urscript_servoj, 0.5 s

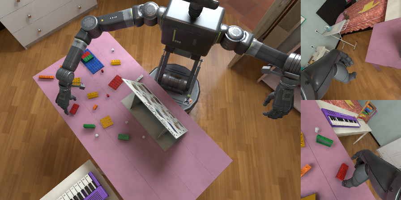R joints 78 64 -82 62 88 -42 -3, 597 -523 68, -1 0 -100, 100 0 -1, 55, tips 15 -1 124, 15 95 125, 6 44 74, -10 40 66, -22 39 60. L joints 94 80 -39 112 81 -108 39, 391 428 408, 0 0 -100, -97 -25 0, 26, tips 15 -26 124, 21 -67 126, 4 -67 125, -12 -68 122, -28 -70 109. Torso joints 220. Base. Camera 835 32 1223, -35 -10 -93, -33 94 3
servoj([1.3627, 1.1117, -1.4357, 1.0845, 1.5428, -0.7300, -0.0464]) # right
rq_move(108) # right
set_thumb([0.015, -0.001, 0.124]) # right
set_index([0.015, 0.095, 0.125]) # right
set_middle([0.006, 0.044, 0.074]) # right
set_ring([-0.010, 0.040, 0.066]) # right
set_little([-0.022, 0.039, 0.060]) # right
servoj([1.6449, 1.3912, -0.6852, 1.9544, 1.4155, -1.8900, 0.6775]) # left
rq_move(186) # left
set_thumb([0.015, -0.026, 0.124]) # left
set_index([0.021, -0.067, 0.126]) # left
set_middle([0.004, -0.067, 0.125]) # left
set_ring([-0.012, -0.068, 0.122]) # left
set_little([-0.028, -0.070, 0.109]) # left
set_torso([0.220])
set_base([0.000, 0.000, 0.0000])

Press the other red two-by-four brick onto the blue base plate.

servoj([1.3479, 1.1077, -1.4347, 1.0780, 1.5438, -0.7116, -0.0474]) # right
set_little([-0.021, 0.039, 0.060]) # right
set_ring([-0.012, -0.069, 0.122]) # left
set_base([0.000, 0.000, -0.0003])
